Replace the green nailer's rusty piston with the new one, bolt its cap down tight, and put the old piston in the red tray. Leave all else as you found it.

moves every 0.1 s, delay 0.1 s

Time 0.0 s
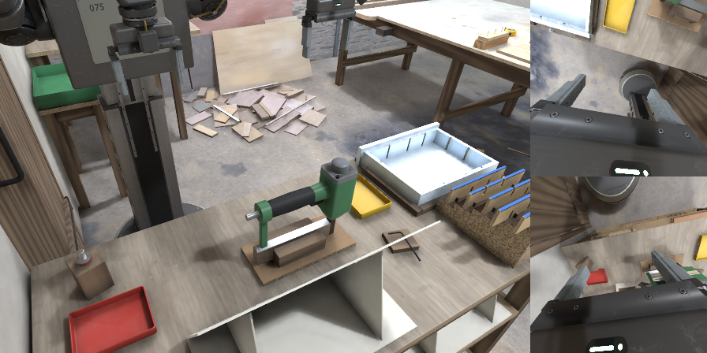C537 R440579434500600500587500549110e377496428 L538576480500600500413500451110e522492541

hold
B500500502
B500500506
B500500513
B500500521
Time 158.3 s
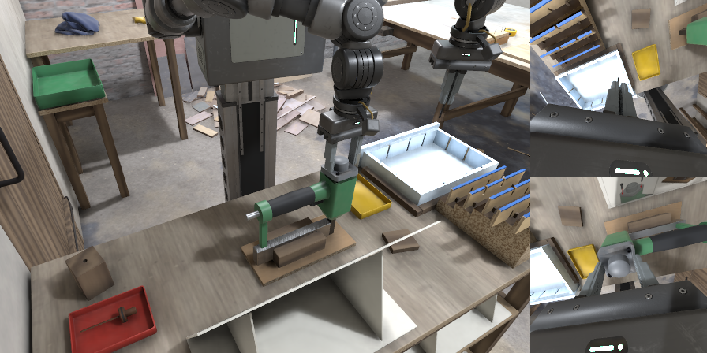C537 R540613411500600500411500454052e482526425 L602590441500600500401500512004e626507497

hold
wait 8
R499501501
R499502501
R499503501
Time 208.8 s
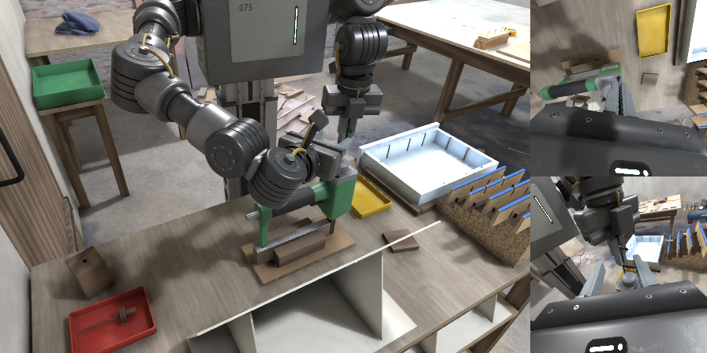C537 R534592406555517581583501444051e443562406 L542605419500600500599500483004e584513460

L500501500500536500500
L500501500500515501500
hold
hold
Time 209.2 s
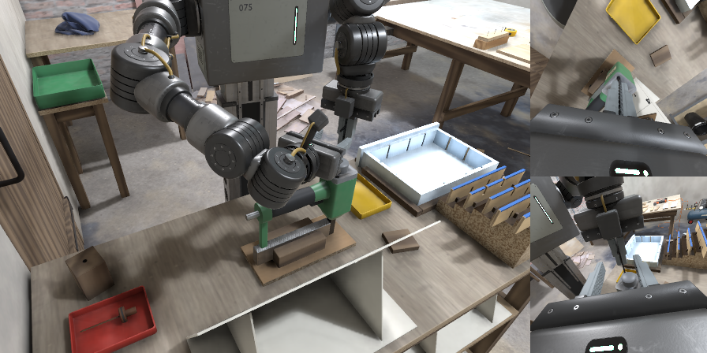C537 R534592406555517581583501444051e443562406 L543605419500600500582500443004e583512461

hold
R502500503500500500470
R505500508500499500500
R510500513500498500500
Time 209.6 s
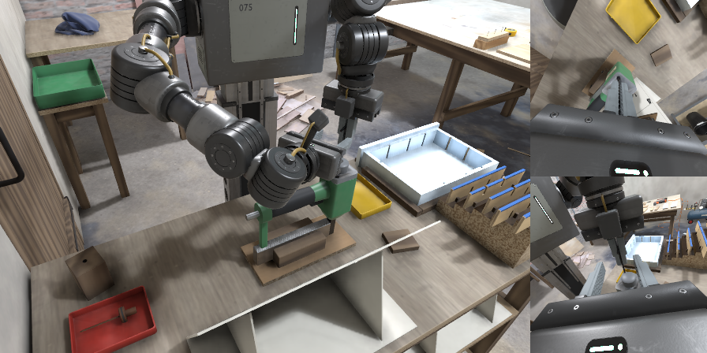C537 R534592407555517582583501444044e444562406 L543605419500600500582500443004e583512461

R512500516500497500500
R512500516
R510499514500498500500
R506499510
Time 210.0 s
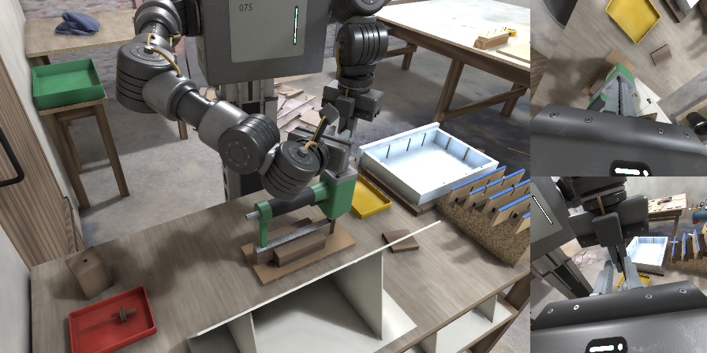C537 R539592413553517583584501447021e447562407 L543605419500600500582500443004e583512461

R504500507
hold
hold
hold
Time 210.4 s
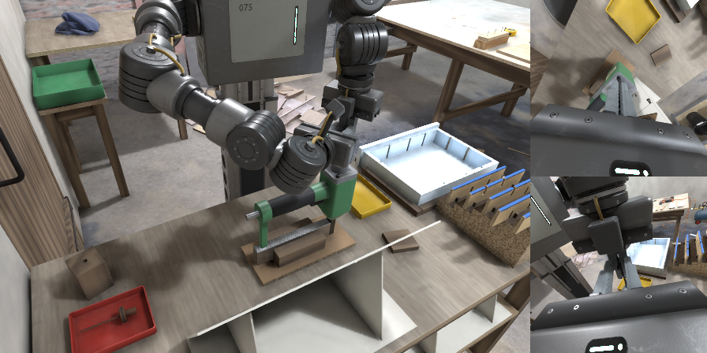C537 R540592416552517584585501447021e447562407 L543605419500600500582500443004e583512461

R500500500500500500479
hold
hold
hold
hold
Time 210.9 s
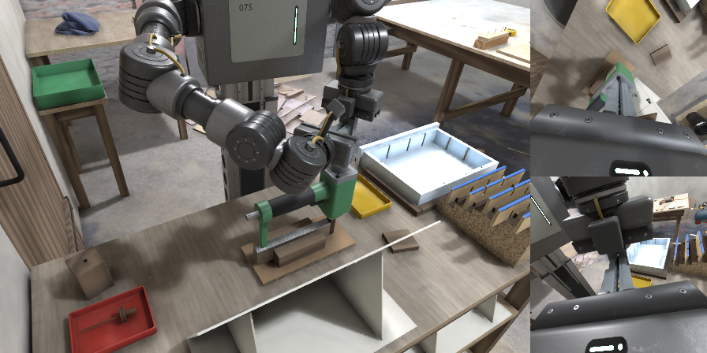C537 R540592416552517584585501447003e447562407 L543605419500600500582500443004e584512461

hold
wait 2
R499500500500504500500 L499501500500504500500
R499500500500509500500 L499501500500509500500
R498500501500514499500 L499501500500514500500
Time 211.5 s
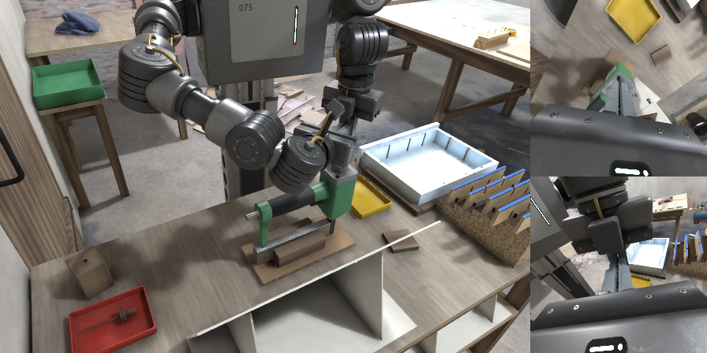C537 R540592416555517581583501444003e442562406 L543605419500600501581501441004e583511461

R498500501500517499500 L499501500500517500500
R498500502500518500500 L500501500500519500500
R499500502500518500500 L500501500499520500500e497494503
R499500502500519500500 L500501500500520501500
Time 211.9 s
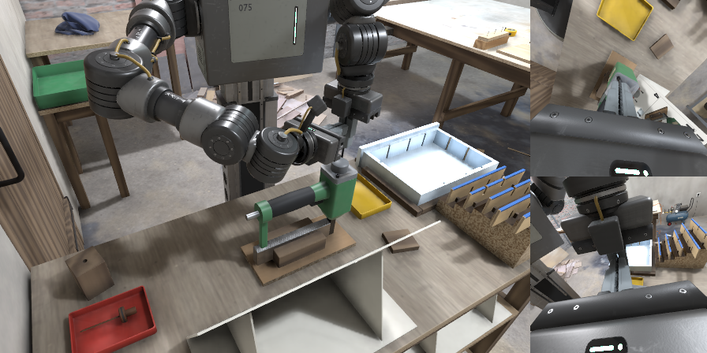C537 R539592416573517566567500426003e427565406 L543605419501600501564500424004e582510462

R499500502500519500500 L500501500500520501500
R499500502500519500500 L500501500500519501500
R499500502500518500500 L499501500500519501500
R500500502500518500500 L499501500500520501500
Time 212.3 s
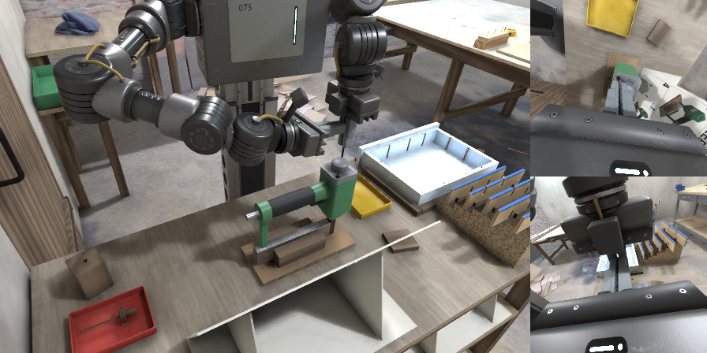C537 R539592417588517544544500410003e415569409 L543605419501600500542500409004e580508463

R500500502501519500500 L499501500500520501500
R500500502501519500500 L499501500500520501500
R500500503500519500500 L499501500500519501500
R500500503500518500500 L499501500501519501500
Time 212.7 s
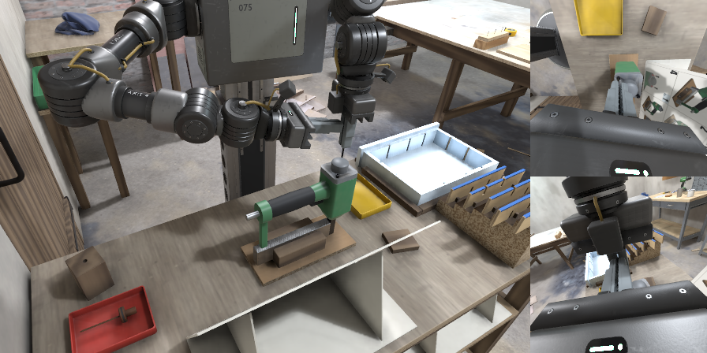C537 R539592418597517519519500402003e408572411 L543605419501600500515500401004e580507463

R500500502500518500500 L499500500501519501500
R500500502500518500500 L499500500501520501500
R501500502500519500500 L500500500500520500500
R501500503500519499500e512512499 L499500500500520500500
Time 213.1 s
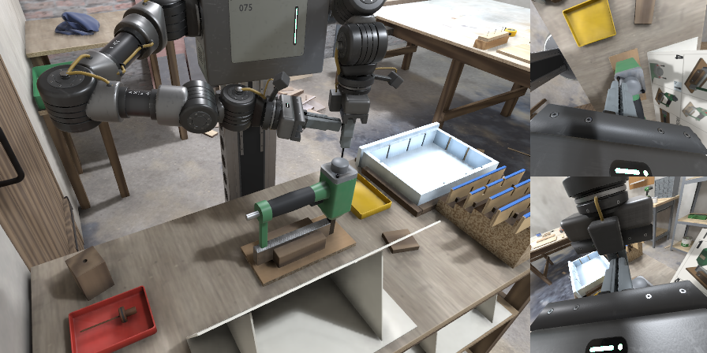C537 R539592419598518493493499400003e409576411 L543605419501600500489500401004e578506464

R501500502501519499500 L499500500500519500500
R501500502500519499500 L499500500501519500500
R502500502500518500500 L499500500501519500500e501502499
R502499502500515500500 L499500500500515500500
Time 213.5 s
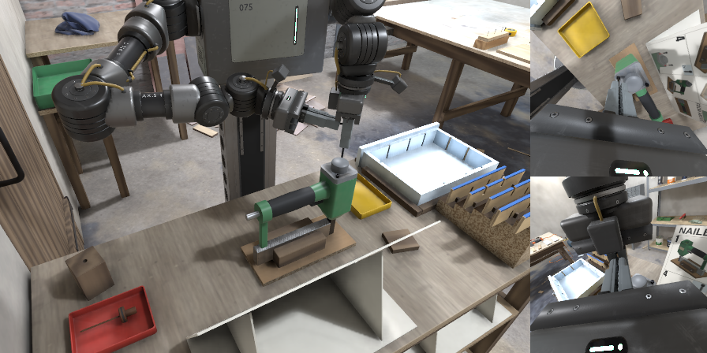C537 R539592420593517467466500406003e416583411 L543605419500600500463500407004e578505464

R501500501500511500500 L500500500500510500500
L499500500500506500500
hold
hold
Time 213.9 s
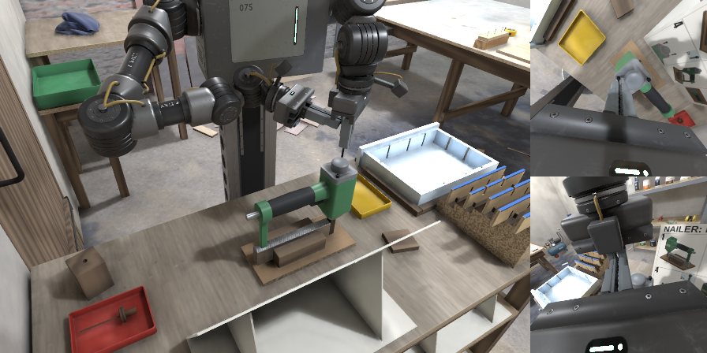C537 R539592421588517456455500411003e420590413 L543605419500600500451500413004e578505464

R501500500500501500500
R501500500500500500521
R501499500500497500500 L499500500500497500500
R500499499500494500500 L499500500500494500500
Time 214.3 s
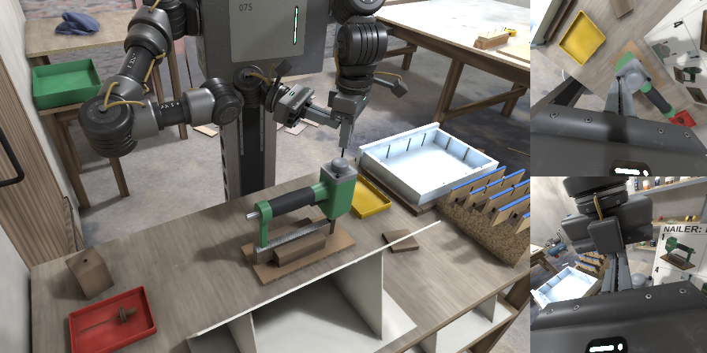C537 R539592421589517457456500410017e420589412 L543605419501600500452501412004e577505464

R499499499500493500500 L500500500500492501500
R499501499500494500500 L500500500500493501500
R498501500500496500500 L500500500500496500500
R496501502
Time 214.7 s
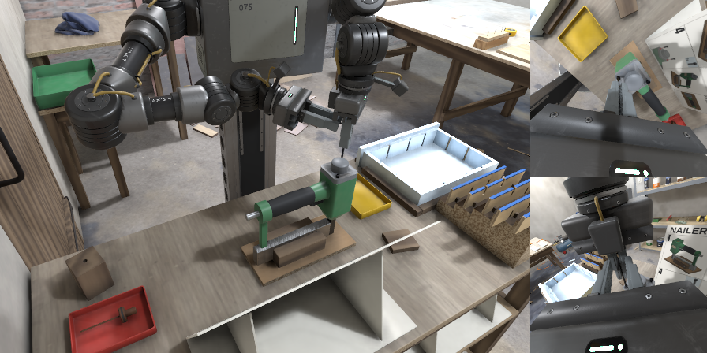C537 R539593420592517464464500407024e416584411 L543605419500600500460500408004e578506463

R489500504
R483500507
R480500508
R482500507
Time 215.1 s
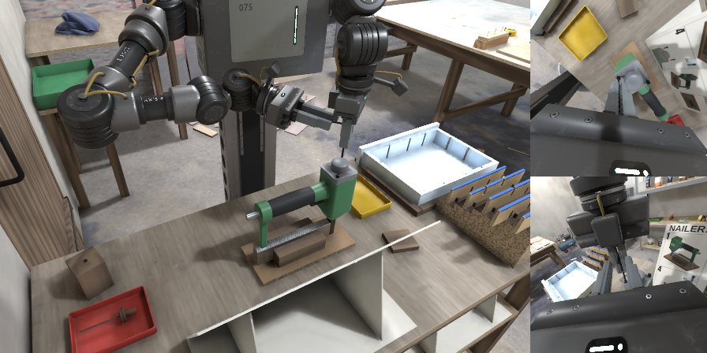C537 R533593423592517465464500407024e410585413 L543605419500600500460500408004e578506463

R489499504
hold
hold
hold
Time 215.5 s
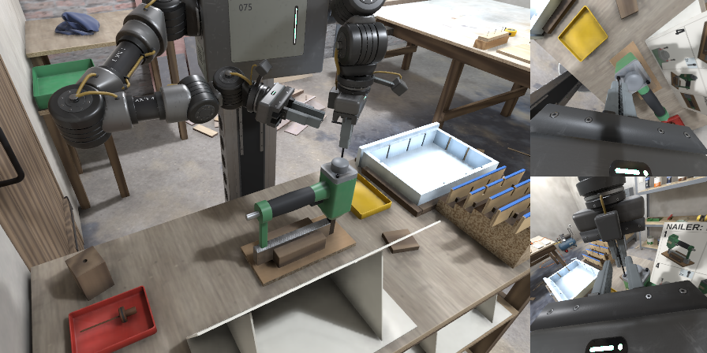C537 R530592424592517465464500407024e407585414 L543605419500600500460500408004e578506463

R499500500500498500500 L500497500500498500500
R497500499500495500500 L500492500500496500500
R497499493500484500500 L500484501500489500500
R497499488500473500500e471462502 L500477501499483500500
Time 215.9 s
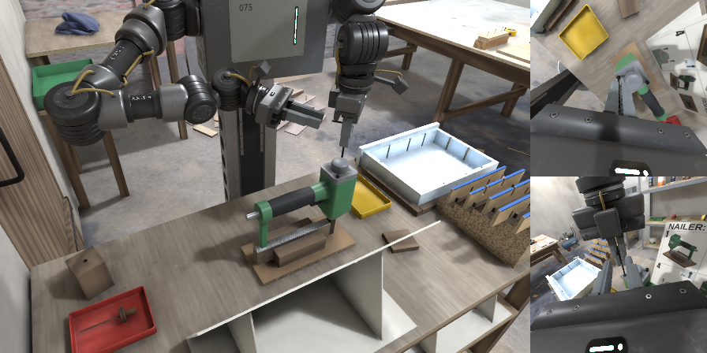C537 R530592423595517473473500404024e403581414 L543602419500600501466501406004e579504464

R496500484500466500500e477465502 L500481501500478500500
R497501483500464500500e495475498 L499491501500477500500
R500500480500462501500 L500497500500476500500
R504501480500460501500 L501500500500475500500
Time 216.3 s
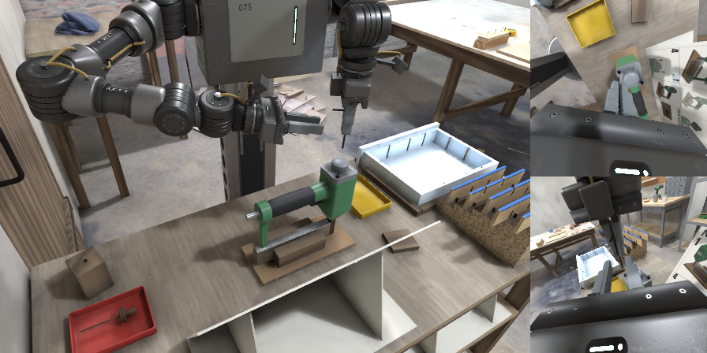C537 R529593416596517521521499402024e400569413 L542597419500600500498500400004e580503466

R508501480500458501500 L502501500500473500500
R510500482501459500500 L501504501500474500500
R511498484501463500500 L501507501500476500500
R510498488500470500500 L500509501500481500500
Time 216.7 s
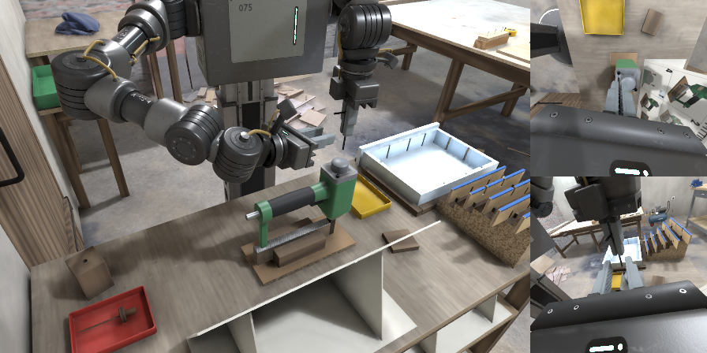C537 R532593408571517568569500428024e426564406 L543599419500600500533500406004e582506464

R508499493499479500500 L500508500500487500500
R505499497499488500500 L499505500500493500500
L499503500500497500500
hold
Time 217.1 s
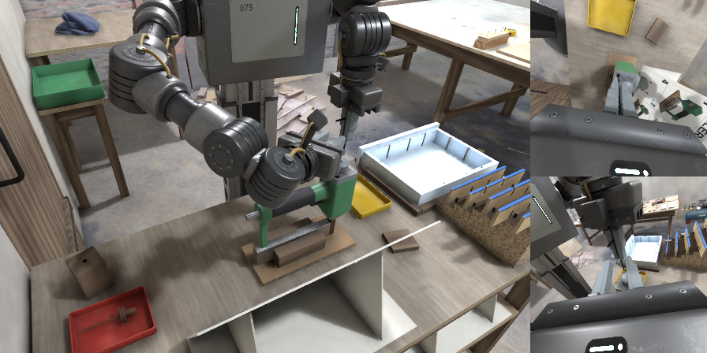C537 R534592406556517581582500443024e443561406 L543601419500600500545500411004e582508463

R499500501500500500500
hold
L500500501500498500500
R501500500 L499502501500491500500
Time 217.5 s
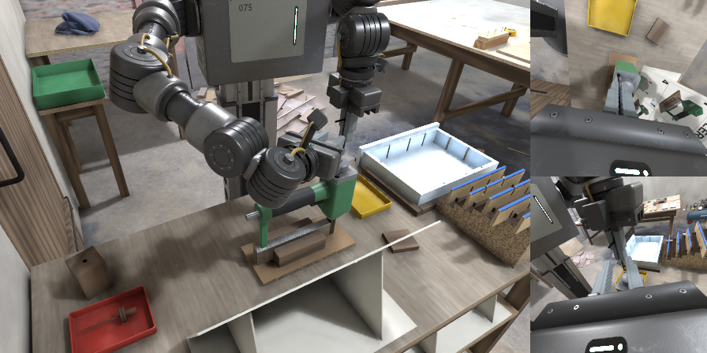C537 R534592406556517581582500443024e443561406 L543601419500600500546500411004e583508463

L499504501500484500500
L499505500500479500500
L499505500500480500500
L499505500500487500500
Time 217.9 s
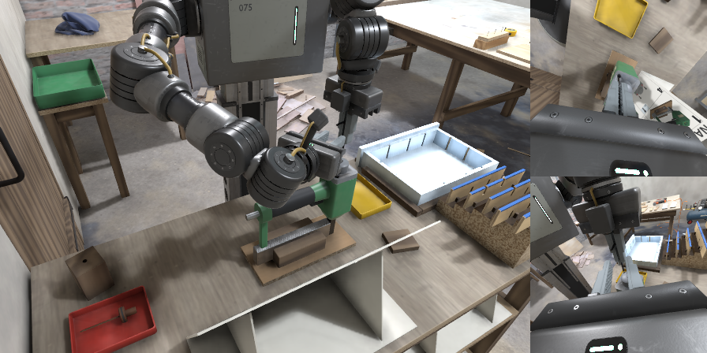C537 R534592406556517581582500443024e443562406 L542603419500600500567500426004e584511461

L500504501
L500503501
L500503500
hold
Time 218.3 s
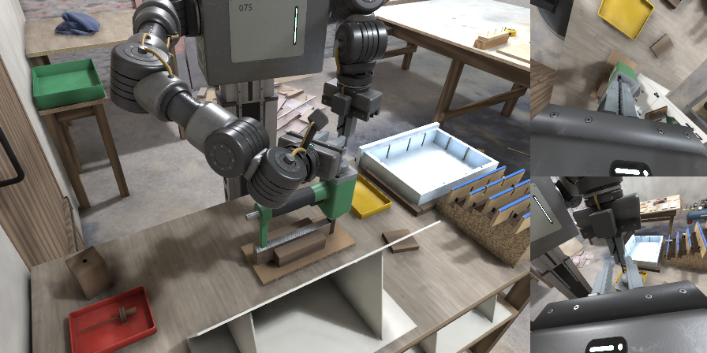C537 R534592406556517581582500443024e443562406 L542604419500600500570500429004e584512461

L500502500
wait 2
L500501500
L500500500
L501500499
L503500499
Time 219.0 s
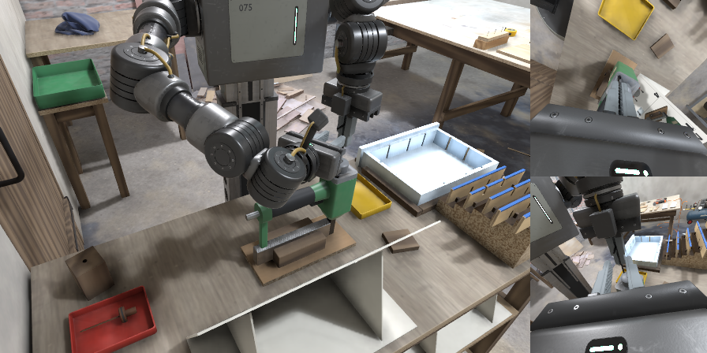C537 R534592406556517581582500443024e443562406 L542604419500600500570500428004e584512461

L503501500
hold
L501502501
L500503501
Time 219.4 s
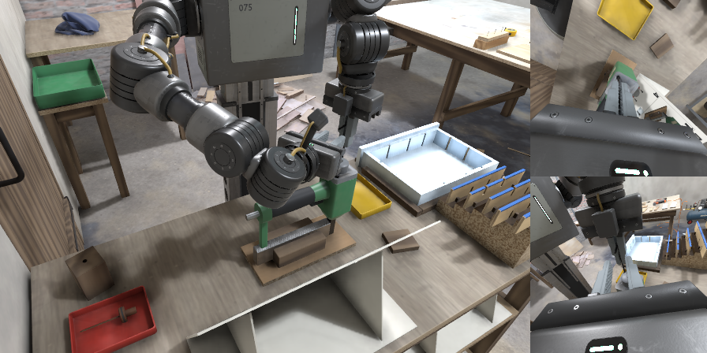C537 R534592406556517581582500443024e443562406 L543604419500600500570500428004e585512461

hold
hold
hold
hold
R502500505500502500496
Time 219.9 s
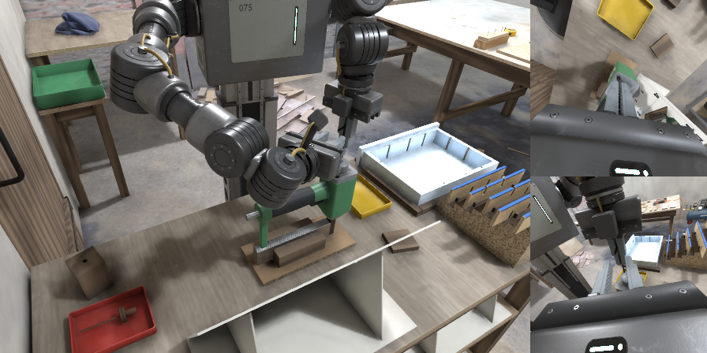C537 R534592406556517581582500443024e443562406 L543605419500600500570500428004e584513461

R505501510500505500500
R507500515500509500500
R509499518500511500506
R510499517500509500500
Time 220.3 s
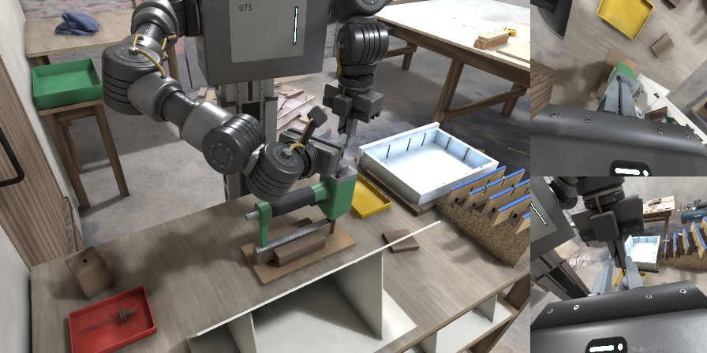C537 R536592410562517576577500437024e435563406 L543605419500600500570500428004e585513461

R510500514500505500500
R508500509500502500500
R506500506
hold
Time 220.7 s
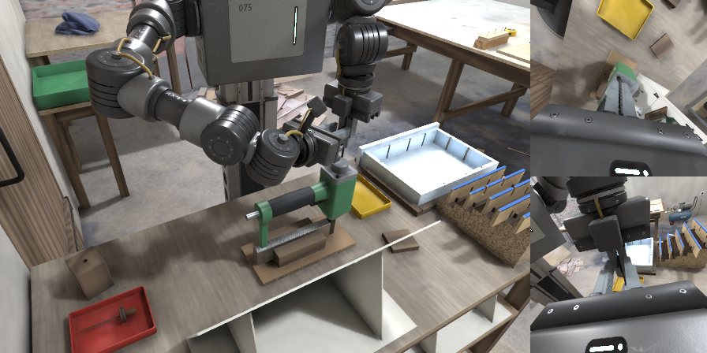C537 R539592415567517572573500432020e434564406 L543605419500600500570500428004e585513461

hold
hold
R500500500500500500480
hold
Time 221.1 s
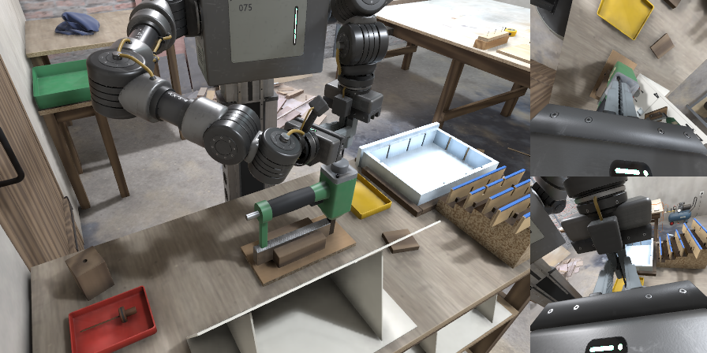C537 R540592416567517572573500432016e434564406 L543605419500600500570500428004e584513461

hold
R501500500
hold
hold
R501500500500504500500 L500500500500504500500
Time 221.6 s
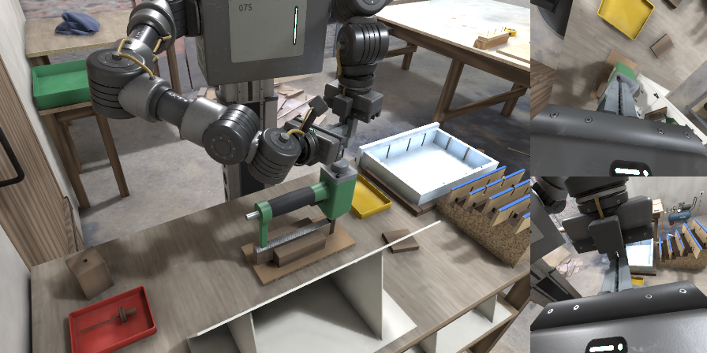C537 R540592416567517572573500432003e433564406 L543605419500600500570500429004e585513461

R500500501500508500500 L499501500500508500500
R499501501500513500500 L499501500500513499500
R499501502500515500500 L499501500500516499500
R500501502500517500500 L499501500500518500500
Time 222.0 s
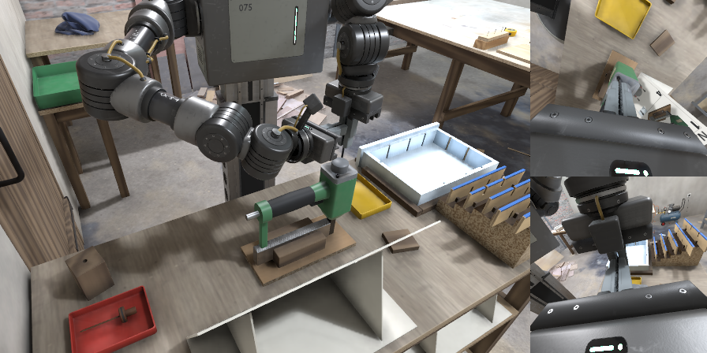C537 R539592416576517562563500423003e424567407 L543605419500600500561500421004e584512461

R500500502500517500500 L499501500500518500500e496494502
R500500503500517500500 L500501500500518501500
R500500503500518500500 L500501500500519501500
R500500503501518500500 L500501500500518500500
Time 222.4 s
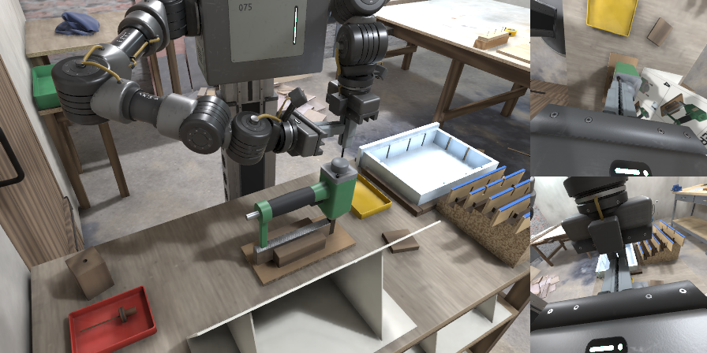C537 R539592417587517545546500411003e416569408 L543605419500600500543500410004e583510462

R501500503501518500500 L499502500500518500500
R501500503500518500500 L499501500500518501500
R502500503500518500500 L499501499500519501500
R502500503500518500500 L499501499500519501500
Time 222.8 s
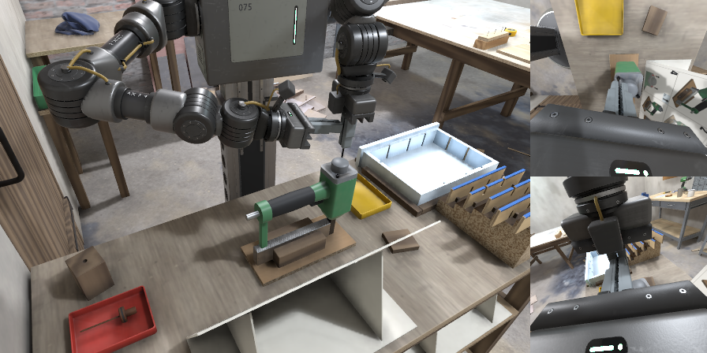C537 R538592418597517519520500402003e408572411 L543605419501600500517500401004e581509462

R502499503500518500500e498505501 L499501500500518501500
R503499503500517500500 L499501500500518501500
R503499503501517500500 L499501500500518500500
R503499503501518499500 L499501500500519500500
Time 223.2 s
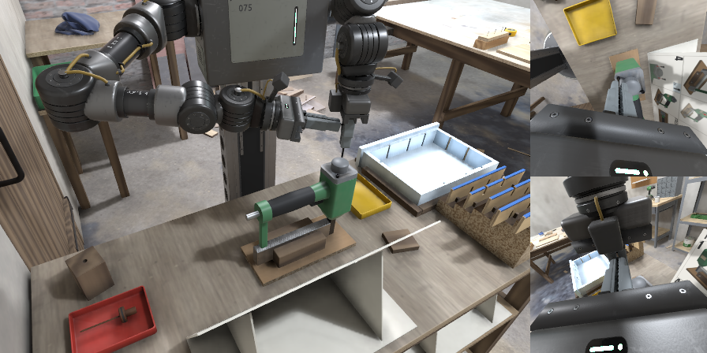C537 R538592419598518496496500400003e408575411 L543605419500600500492500400004e581508463

R503499503500518499500 L499501500500518500500
R503499502500514499500 L500501500500515500500
R503499502500510499500 L500500500500510500500
L500500500500506500500
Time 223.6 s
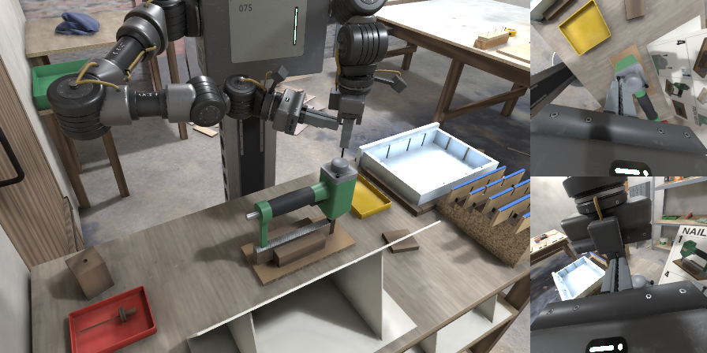C537 R538592420595518475475500403003e412580411 L543605419500600500471500404004e580507463

hold
hold
R502499499500494500521 L499500500500494500500
R502499498500487500500 L499501500499487500500
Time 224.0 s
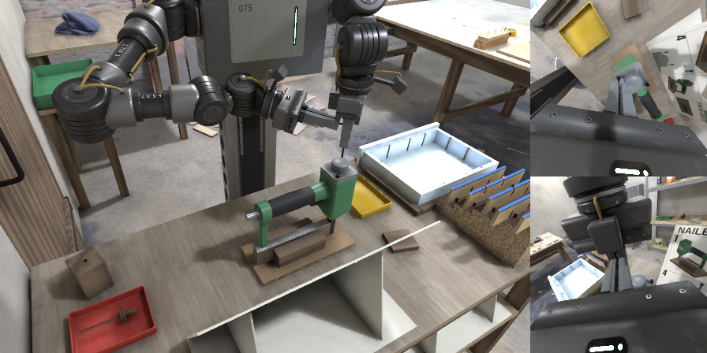C537 R538592420595518474473500404003e411579411 L543605419500600501469501405004e580507463

R502499497500485500500 L499501500499484500500
R501499497500487499500e493488500 L499501500499486500500
R498500499 L500501500500492501500
R494500500500497500500
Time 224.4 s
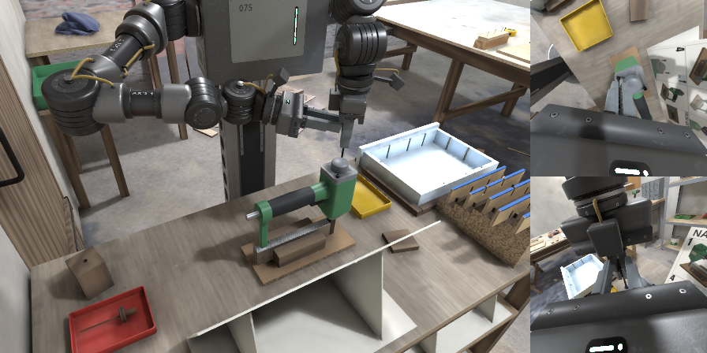C537 R539592419598517492492500400024e408575411 L543605419500600500488500401004e581508463

R488501502
R482500501
R480500501
R481500501
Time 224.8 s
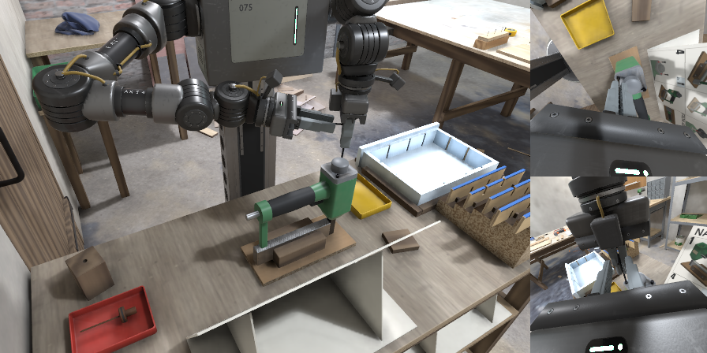C537 R533592419598517493493500400024e401574413 L543605419500600500489500401004e581508463

R488500501
hold
R500500500
hold
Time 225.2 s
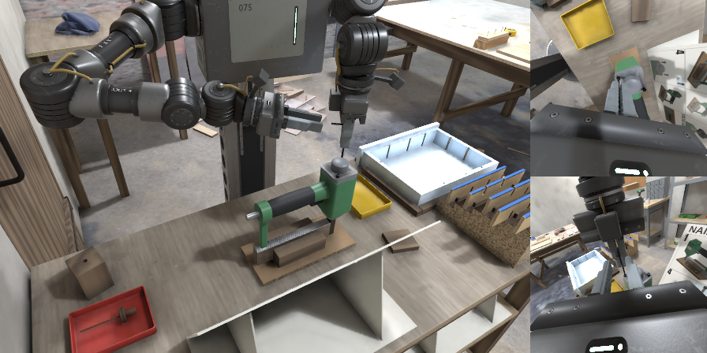C537 R529592420598517493493500400024e398574415 L543605419500600500489500401004e581508463

hold
R499500500 L499498500500498500500
R497500499500499500500 L500495500500494500500
R497500498500496500500 L500491500500481500500e500495503
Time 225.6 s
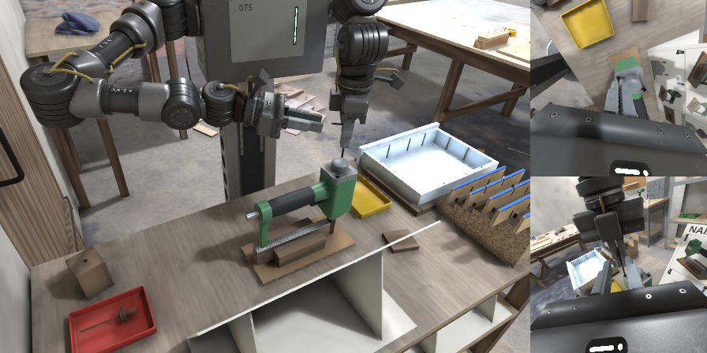C537 R529592420598517493493500400024e398574415 L543605419500600500491500400004e581508463

R498500496500492500500 L499487500500467500500
R499500495500489500500 L500486500500455500500
R499500493500488500500 L500487500500448500500
R500500491500487500500 L500490498500444500500
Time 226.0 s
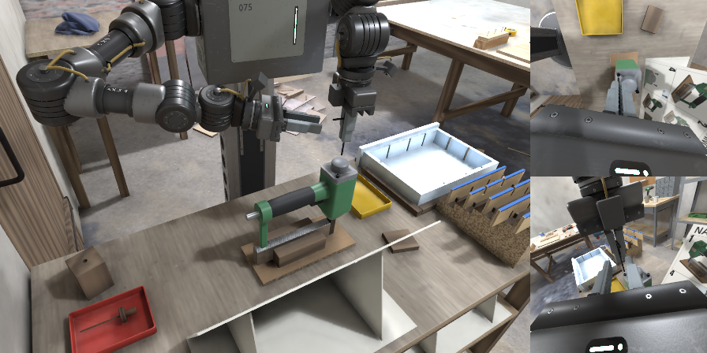C537 R528592418598517505505500400024e397572415 L543600419500600500539500408004e582507463

R500500489500487500500 L498492496500444500500
R499500486500487500500 L497496493500444500500
R498499485499487500500 L496498491500444500500
R498500484500487500500 L496500490500444500500e494509493
